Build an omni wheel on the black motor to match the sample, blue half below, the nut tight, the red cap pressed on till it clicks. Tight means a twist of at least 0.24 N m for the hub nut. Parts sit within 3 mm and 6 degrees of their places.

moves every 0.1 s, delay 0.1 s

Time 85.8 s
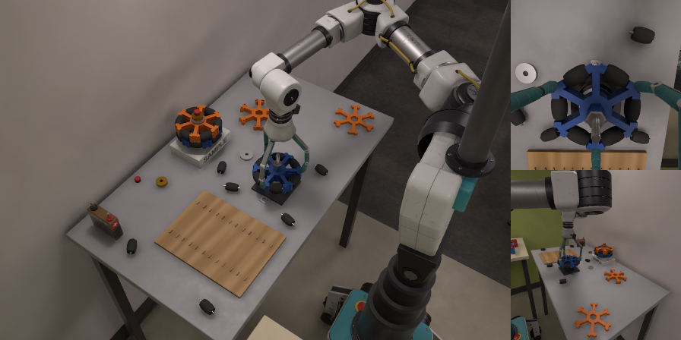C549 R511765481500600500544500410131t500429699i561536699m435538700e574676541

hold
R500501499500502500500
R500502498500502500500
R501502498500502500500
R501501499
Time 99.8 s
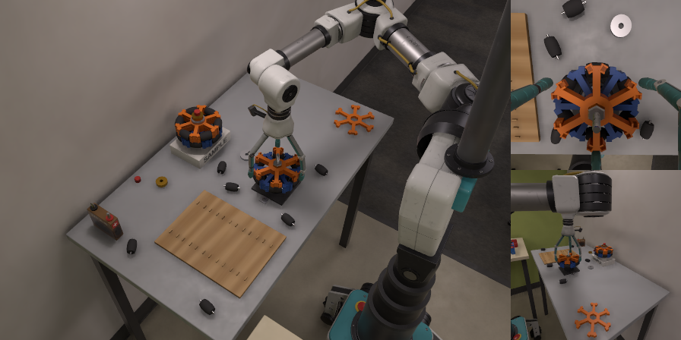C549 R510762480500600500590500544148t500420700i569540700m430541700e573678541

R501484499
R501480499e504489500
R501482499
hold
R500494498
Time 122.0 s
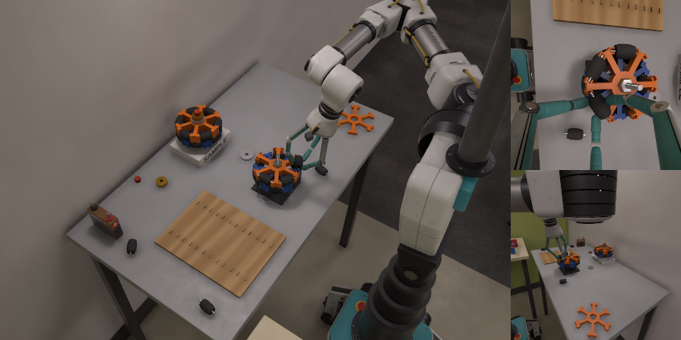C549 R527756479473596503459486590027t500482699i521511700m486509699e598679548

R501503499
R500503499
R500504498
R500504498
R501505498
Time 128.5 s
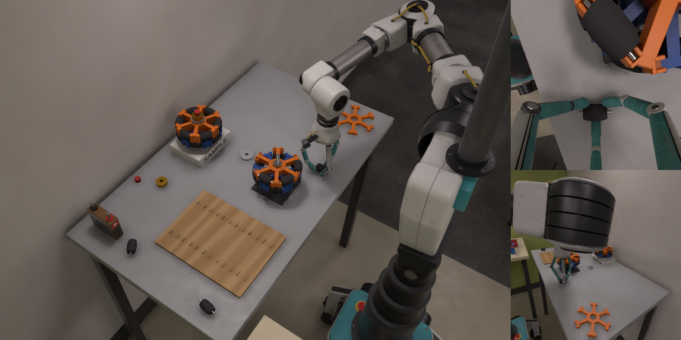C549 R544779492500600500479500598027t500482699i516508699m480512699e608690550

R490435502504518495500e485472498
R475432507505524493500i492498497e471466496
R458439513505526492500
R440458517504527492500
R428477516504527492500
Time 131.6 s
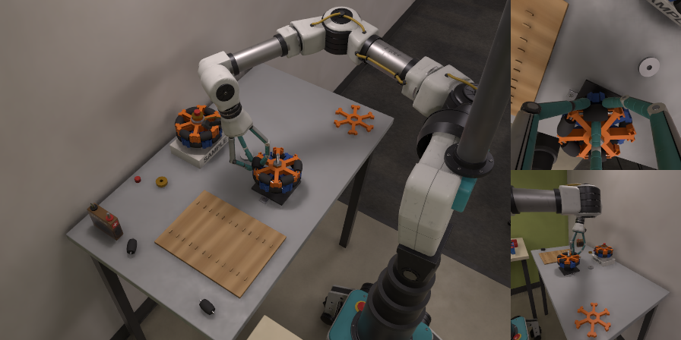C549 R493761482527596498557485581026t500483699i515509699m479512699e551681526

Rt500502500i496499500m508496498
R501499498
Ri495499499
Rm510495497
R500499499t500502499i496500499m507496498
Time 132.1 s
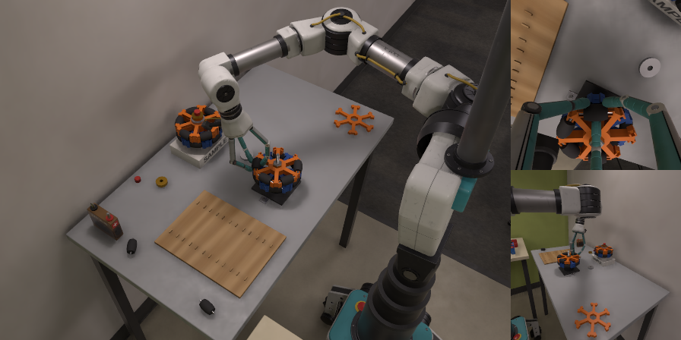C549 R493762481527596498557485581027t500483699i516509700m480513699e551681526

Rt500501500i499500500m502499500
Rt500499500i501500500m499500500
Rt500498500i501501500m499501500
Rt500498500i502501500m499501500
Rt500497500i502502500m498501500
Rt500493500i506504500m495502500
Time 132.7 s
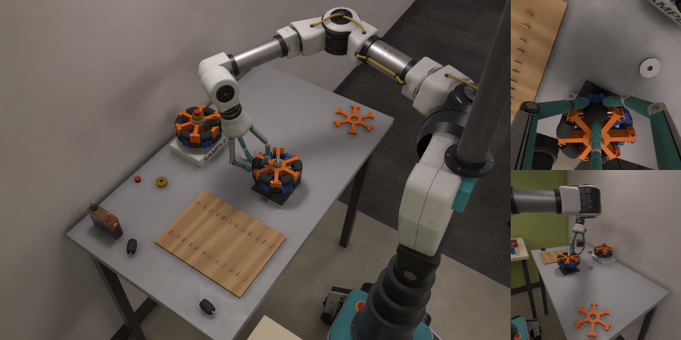C549 R493762482527596498557485581031t500481699i517510700m478514700e551681526

Rt500491500i508505500m494503500
Rm497502500
Rm500500499
Rm502498500
hold
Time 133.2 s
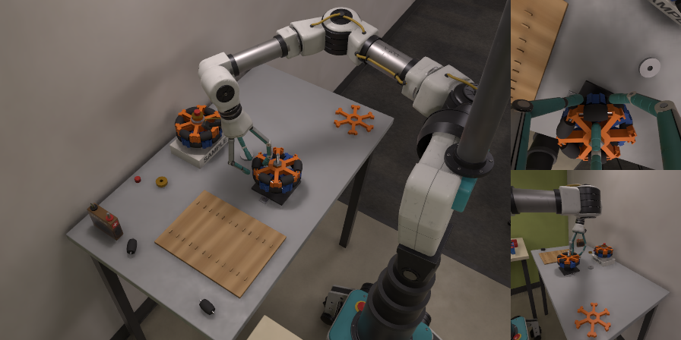C549 R493762482527596498557485581047t500471699i526515700m474515699e551681526

hold
R496489491500503500500t500494500i505503500m495503500
R491481481500507500500t500491500i507504500m493505500
R486481466500518500500t500492500
R485489454500528500500
R485498447500535500500
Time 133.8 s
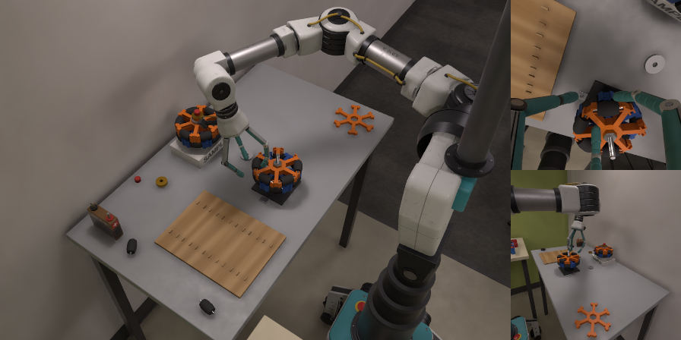C549 R490757475527596495566485574062t500462699i532519700m468519700e548680523

R486503444500538501500m499500500
R488506443500539501500
R488506443500539501500
R489507443499539501500
R488507443499539501500
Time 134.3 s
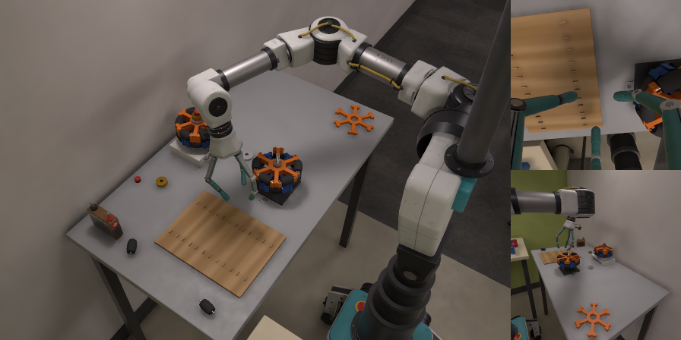C549 R484759451520596482595486529063t500462699i533519700m467519700e542683517

R489508442499539501500e487501484
R489507442500540500500
R489507442500540500500
R489508442500540500500
R489508442500539501500
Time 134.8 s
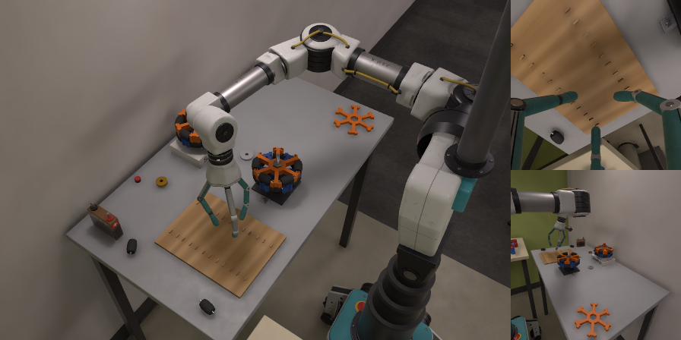C549 R478762427507596475595486474063t500462699i533519700m467519700e536683509

R489508441500539501500
R490507441500539501500
R489508441500539501500
R488508441500539500500
R488510442500539500500
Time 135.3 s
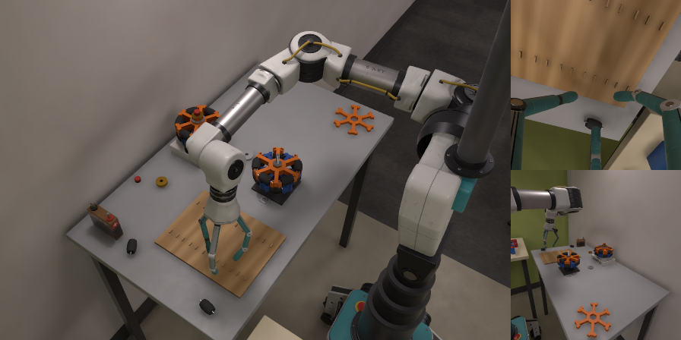C549 R473766403492597476567487427063t500462699i533519700m467519700e528679495

R489513445500535500500
R490515452500530501500
R493512467500520501500
hold
hold
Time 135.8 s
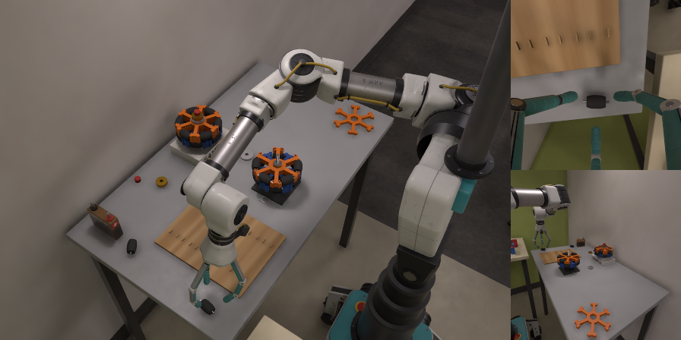C549 R468771384483597482530487405063t500462699i533519700m467519700e521677474

hold
hold
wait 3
R502499500
hold
hold
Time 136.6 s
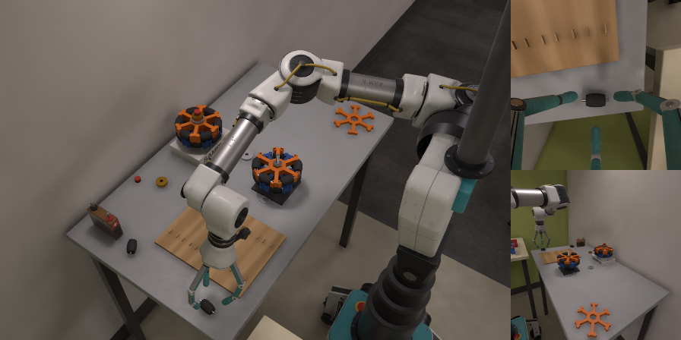C549 R467772384482597482529487405063t500462699i533519700m467519700e521677473

hold
R500507500t500503500i497498500m503498500
R499514499t500505500i496497500m505497500
R498521498i496497500
R497522496t500505500i495497500m505497500
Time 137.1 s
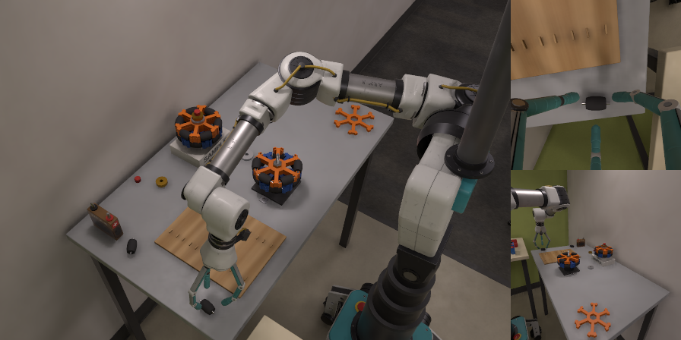C549 R467774384482597482529487405056t500465699i530517700m470517700e521678473

R497519496t500505500i495498500m505497500
R497514497t500505500i495498500m505497500
R499508498t500505500i495497500m505497500
Rt500505500i495497500m505497500
Rt500505500i495497500m505497500
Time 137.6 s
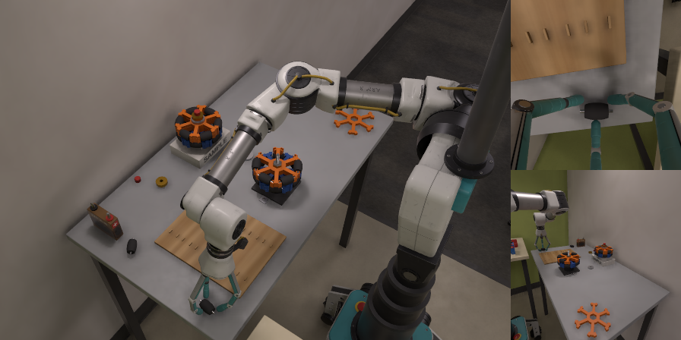C549 R466781383482597482529487405039t500473699i522513700m478513700e520683470

Rt500505500i495497500m505497500
Rt500505500i495497500m505497500
Rt500505500i500500499m501500499
Rt500502499i496498498m505497498
Rt500506498i490495497m511494496
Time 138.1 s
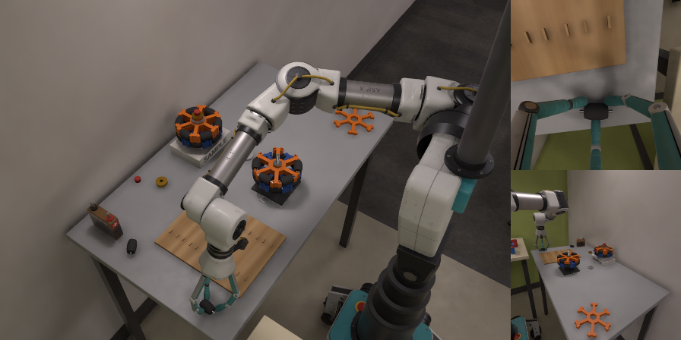C549 R466781383482597482529487405031t500479700i519511700m480512700e520683470

Rt500505498i489494497m511493496
Ri491496498
R502492502i492498498m510494497
R505481508500499500500
R511470522i491498498
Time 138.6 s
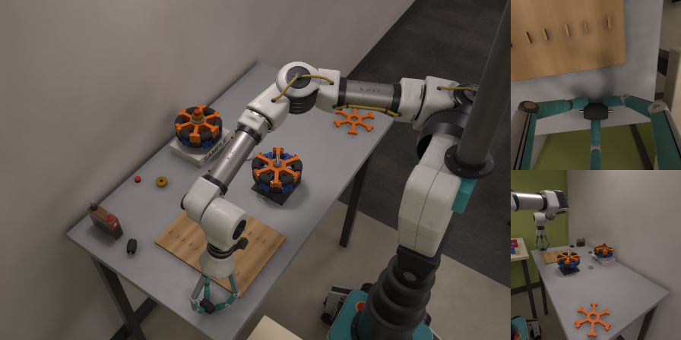C549 R466780383482597482529487405028t500480699i517509699m481510699e520683471

R520465541500498500500
R528465558500498500500
R534467568500497500500
R537470572500497500500
R538472574500497500500e544479573
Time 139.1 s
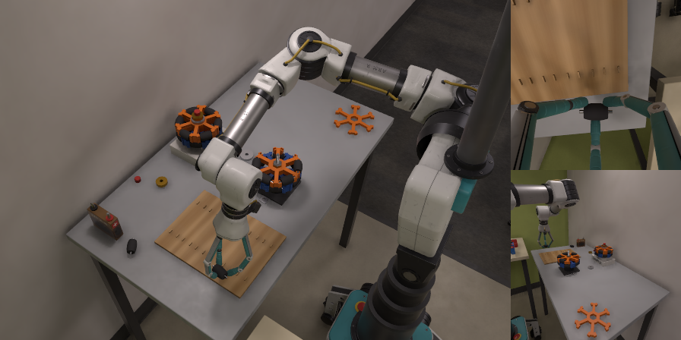C549 R475767403482596481532487406028t500480699i517509699m481510700e526672489

R538474574500497499500e550482571
R537474574500497499500
R537474574500496499500
R537474574
R537474573500497499500i491499498
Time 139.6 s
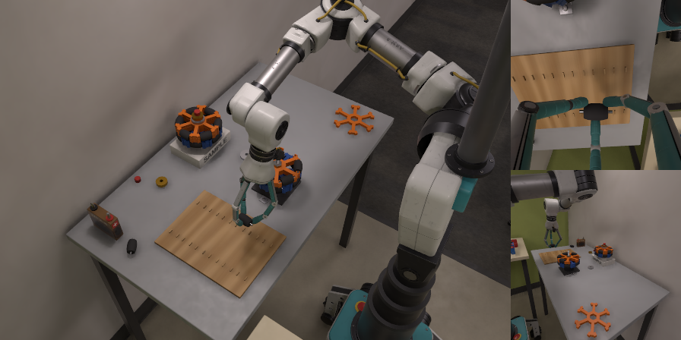C549 R491756434482596479536487408028t500480699i517509699m481510700e547665519

R537474573501497499500
R537474572501496499500e576500543
R536474573e580501538
R536475573500497500500e582506532
R537477573500497500500e582511526
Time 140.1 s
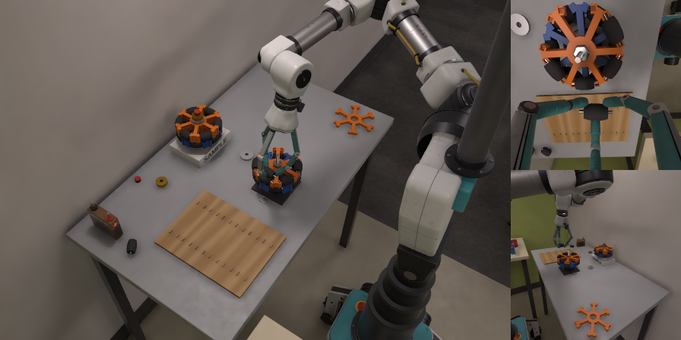C549 R506746465483596479540487409028t500480699i516510699m480510700e578664540

R535490570500497500500e576517520
R533512564500497499500e566524515
R525532549500497499500e547526511
R515544529
R506540512
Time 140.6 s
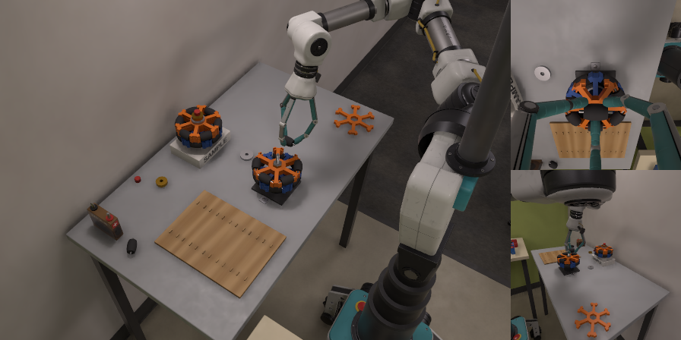C549 R519748492484596477544486411028t500480699i516510699m480510700e608671549

R501525502
R500510499501500500500
hold
Ri493499498m511495497
hold
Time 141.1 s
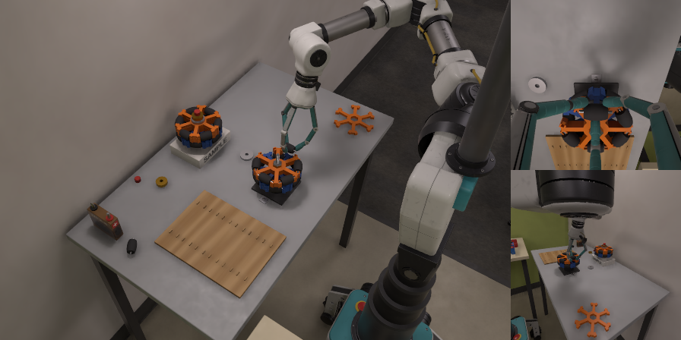C549 R520756494484596477544486411028t500480699i516510699m480510700e610676550

hold
hold
R500499498
R499498498
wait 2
R500499498
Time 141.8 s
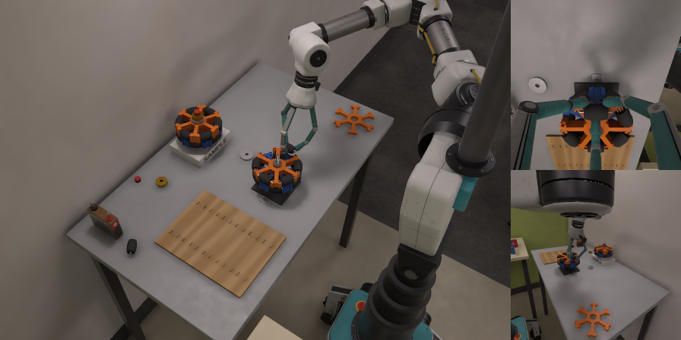C549 R520756494484596477544486411028t500480699i516510699m481511700e610675550

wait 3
R501501499501499500500
R501502499
R501503499
R500503499
R500503498
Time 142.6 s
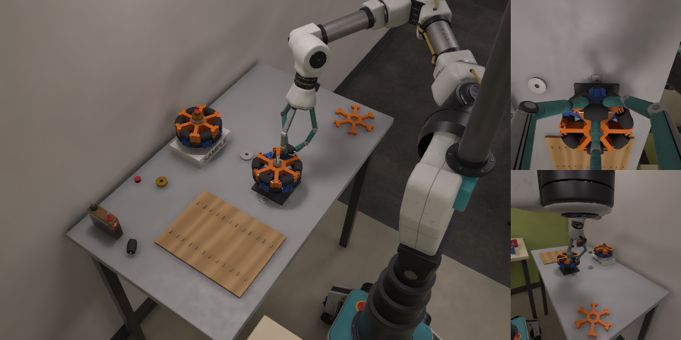C549 R520757494484596478545487412028t500480699i516510699m481511700e609676550

R500504498500500501500
R500505498
R501505499
R500506499
R500505499
